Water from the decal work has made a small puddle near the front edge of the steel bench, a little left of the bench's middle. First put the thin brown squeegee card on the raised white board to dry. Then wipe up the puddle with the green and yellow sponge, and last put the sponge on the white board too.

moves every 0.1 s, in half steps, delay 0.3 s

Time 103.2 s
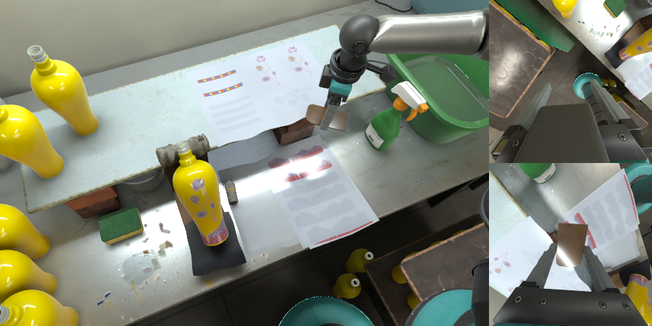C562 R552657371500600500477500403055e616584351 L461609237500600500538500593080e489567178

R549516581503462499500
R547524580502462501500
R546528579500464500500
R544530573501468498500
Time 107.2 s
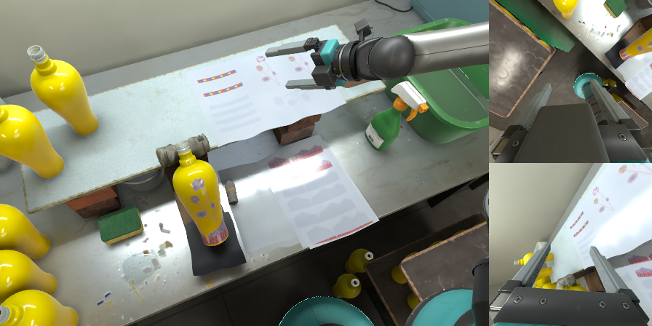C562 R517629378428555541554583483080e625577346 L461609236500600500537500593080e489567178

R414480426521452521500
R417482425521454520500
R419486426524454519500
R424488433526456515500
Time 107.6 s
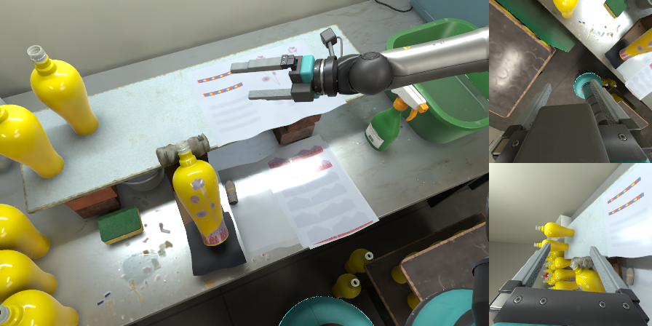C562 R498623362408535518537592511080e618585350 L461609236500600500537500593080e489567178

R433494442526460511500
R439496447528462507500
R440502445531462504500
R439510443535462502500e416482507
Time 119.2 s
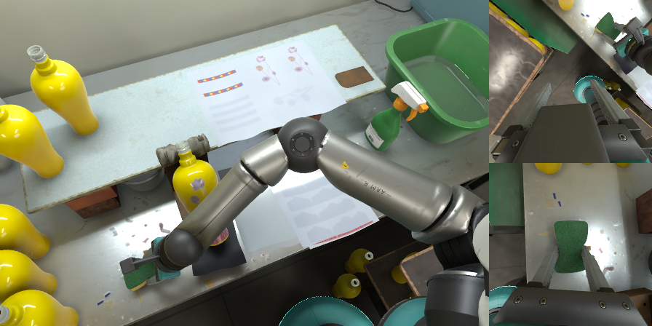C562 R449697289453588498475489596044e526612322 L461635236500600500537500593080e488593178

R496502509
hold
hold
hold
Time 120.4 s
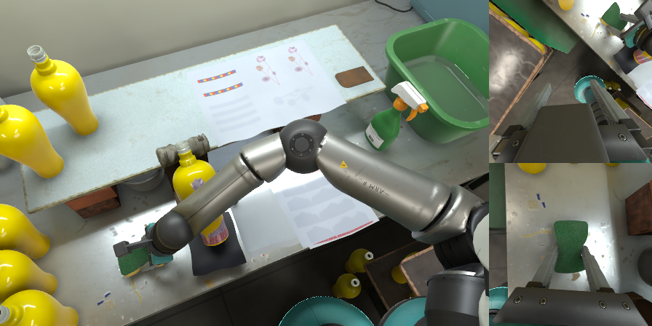C562 R443698295454589498475489596044e526614322 L461635236500600500537500593080e488593178

R514504458
R524502465
R532502480
R533502496
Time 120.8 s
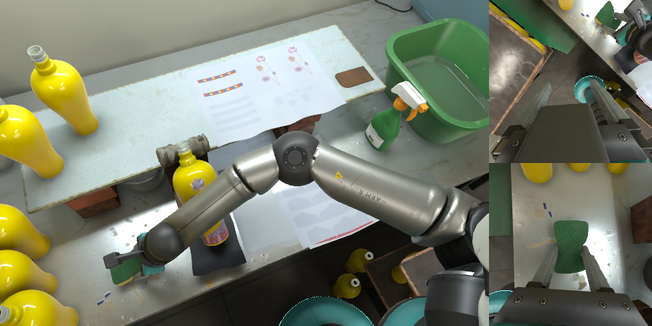C562 R441698289453588498476489596044e523616317 L461635236500600500537500593080e488593178

R528504516
R520504528
R509504536
R500504536e509496513
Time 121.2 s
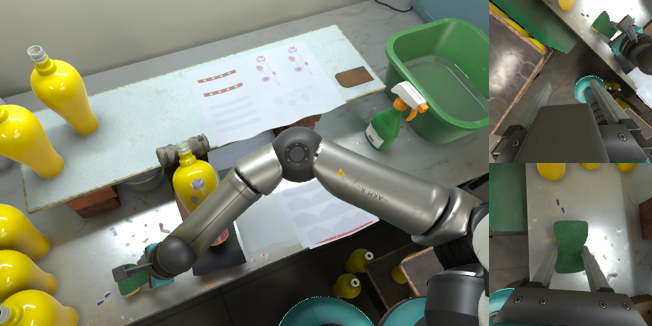C562 R446698285453588498475489596044e524613319 L461635236500600500537500593080e488593178

R496504527
R496504518
R497504510
hold
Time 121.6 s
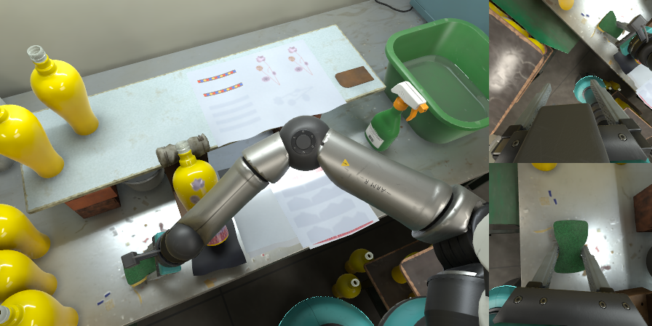C562 R448698291453588498475489596044e526612323 L461635236500600500537500593080e488594178

hold
R501496503
R501486503
R501466507500502500500
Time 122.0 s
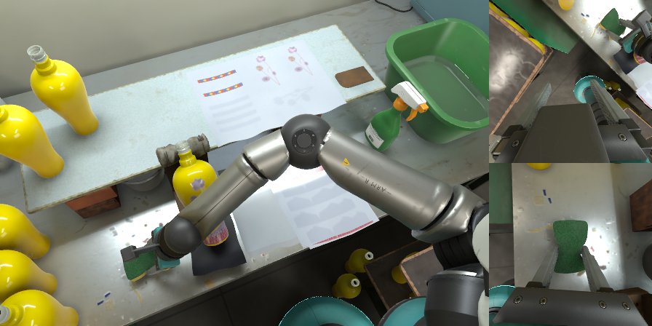C562 R448698293453588498475489596044e527612323 L461635236500600500537500593080e488594178

R501446512500504500500
R504426520500506500500
R504414527500506500500
R505404530500506500500
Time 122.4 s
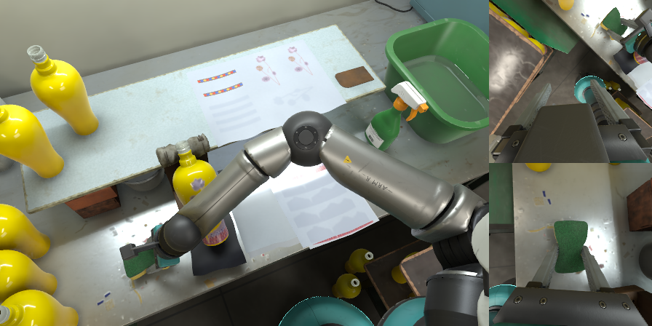C562 R448695294454589498476489596044e528610324 L461635236500600500537500593080e488594178

R505402530500508500500
R505400530500508500500e526450511
R504400531500508500500e526450506
R503402530498508499500
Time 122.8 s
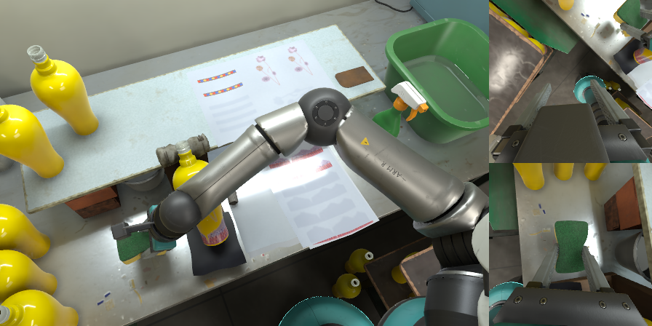C562 R449677299453588501480489597044e532600329 L461635236500600500537500593080e488594178

R502402532498510499500
R503406535501510498500
R503410539501508498500
R504426549500506500500
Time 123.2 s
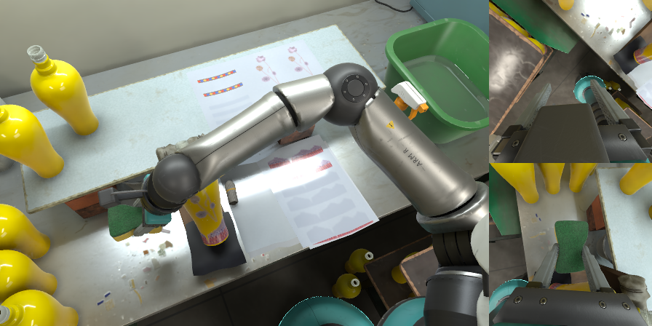C562 R450656305453588503486489598044e538590331 L461635236500600500537500593080e488594178

R504442564500506500500
R503464580500506500500
R499482591
R495496600502504501500
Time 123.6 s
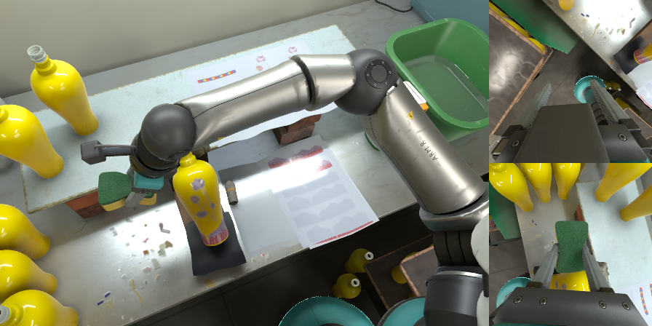C562 R450637314454589506492490599044e542584332 L461635236500600500537500593080e488594178

R493500604502504501500
R494506602500504500500
R497514599500504500500
R502528590
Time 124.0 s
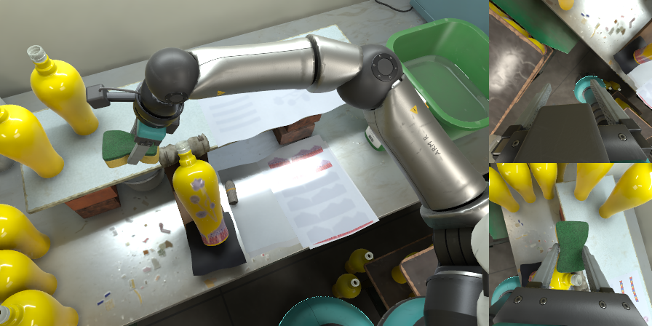C562 R450632333454589507495489599044e545587335 L461635237500600500537500593080e488594178

R508542582502504501500
R516558575
R522570567
R527578558500502500500
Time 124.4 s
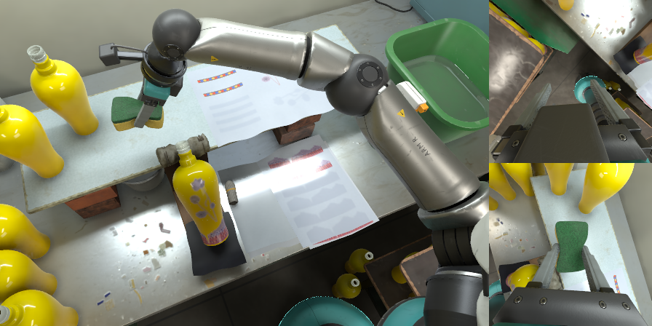C562 R450635354455589508497490599044e542592336 L461635236500600500537500593080e488594178

R525580548500504500500
R520572537e516526517
R515564528
R508550515
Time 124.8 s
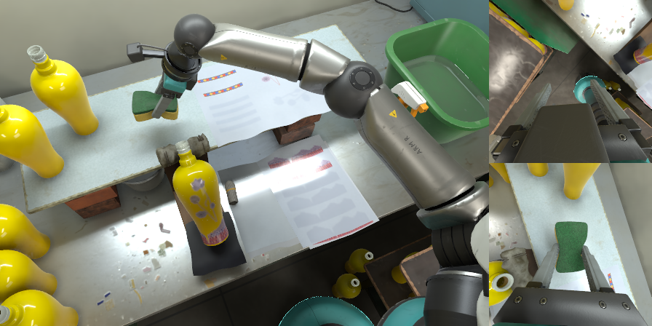C562 R454649369455589509499490599044e545601341 L461635236500600500537500593080e488594178

R504538506
R501520503
R500510500
R500504500
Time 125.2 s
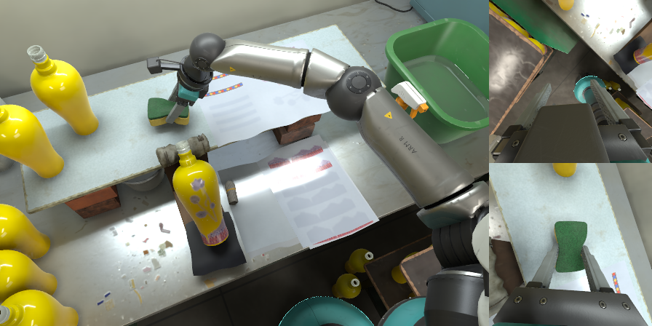C562 R458663375455589510501490599044e547606344 L461635237500600500537500593080e488594178

hold
hold
R500502500500500500536
hold
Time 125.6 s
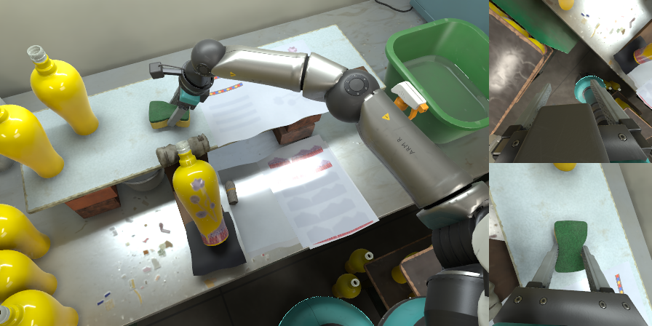C562 R458666375454588510501489599044e547608344 L461635236500600500537500593080e488594178

hold
hold
hold
hold
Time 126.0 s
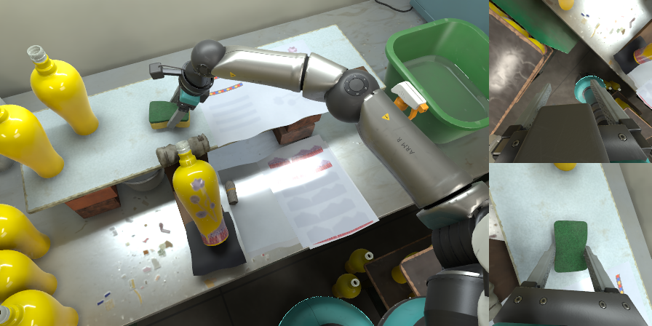C562 R458666375454588510501489599059e547608344 L461635236500600500537500593080e488594178

hold
hold
R500494500
R503488499
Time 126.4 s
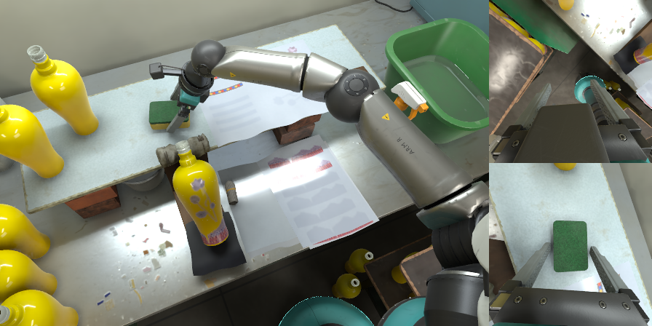C562 R458666375454588510501489599080e547608344 L461635236500600500537500593080e488594178

R505476498
R510464498
R519450494
R531440491
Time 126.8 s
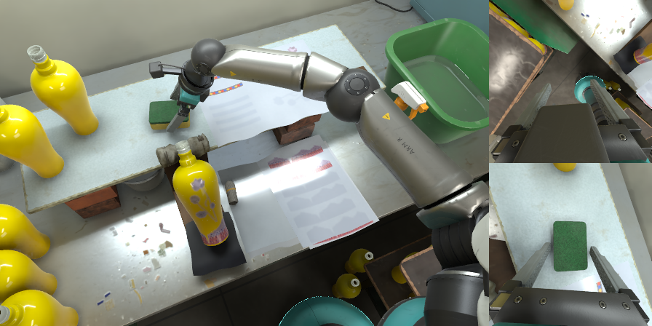C562 R458665375454588510501489599080e548607344 L461635236500600500537500593080e488594178

R547432488
R561430486
R568430485
R571430484
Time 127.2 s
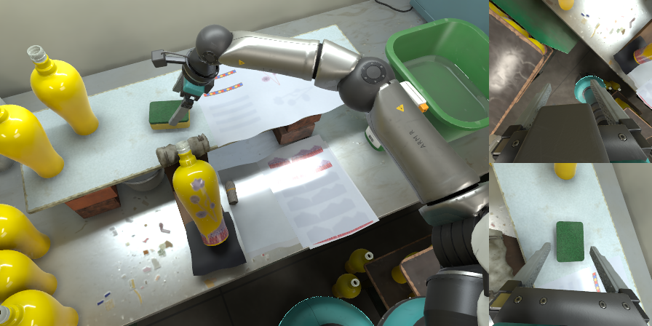C562 R462655374454588510501489599080e553602347 L461635236500600500537500593080e488594178

R564434483
R555442485
R542454488
R529468492
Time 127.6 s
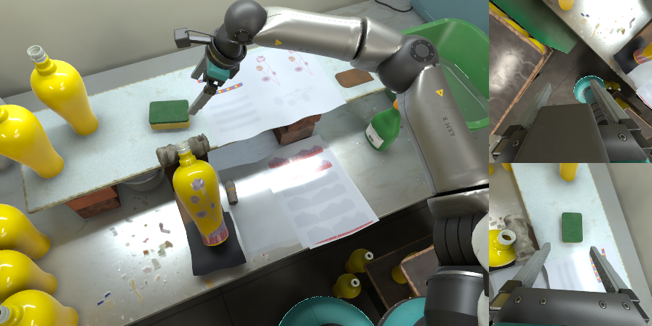C562 R476640371454588510501489599080e569595351 L461635236500600500537500593080e488594178

R516484495
R506494496
hold
hold
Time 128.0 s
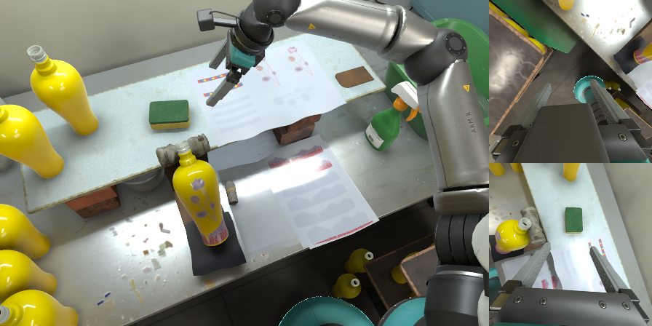C562 R485630368454588510501489599080e577593353 L461635236500600500537500593080e488594178

hold
hold
hold
hold
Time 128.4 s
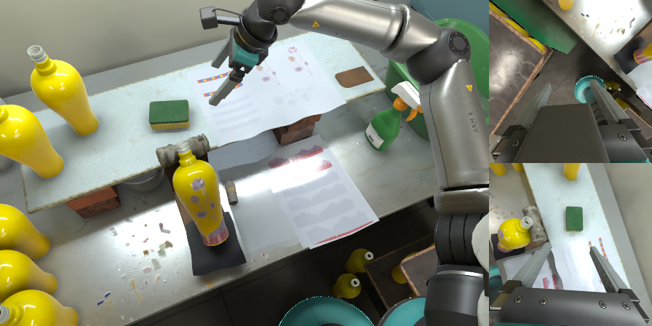C562 R486629368454588510501489599080e578593353 L461635236500600500537500593080e488594178

hold
hold
hold
hold
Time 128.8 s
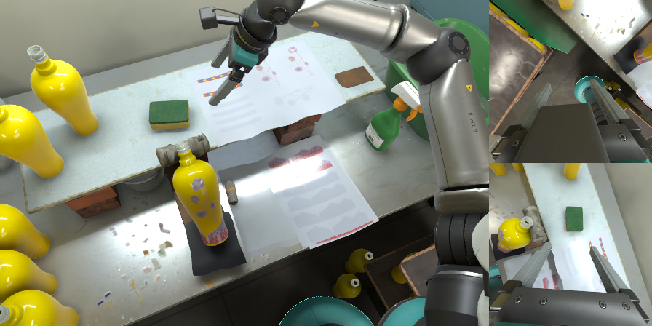C562 R486629368454588510501489599080e578593353 L461635236500600500537500593080e488594178

hold
hold
hold
hold
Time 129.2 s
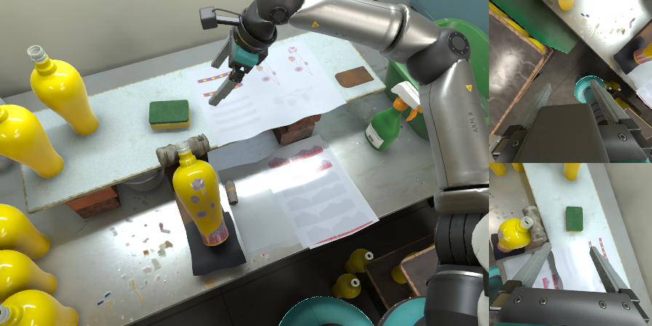C562 R486629368454588510501489599080e578593353 L461635236500600500537500593080e488594178

hold
hold
hold
hold
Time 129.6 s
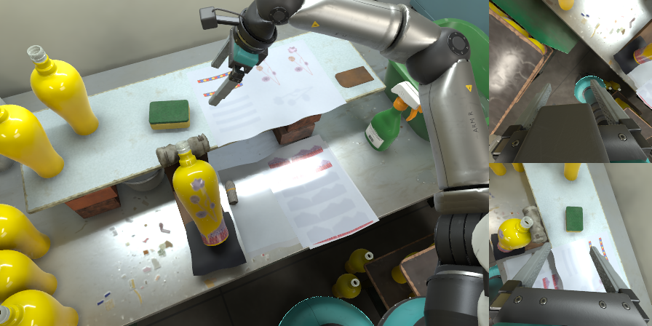C562 R486629368454588510501489599080e578593353 L461635236500600500537500593080e488594178

done
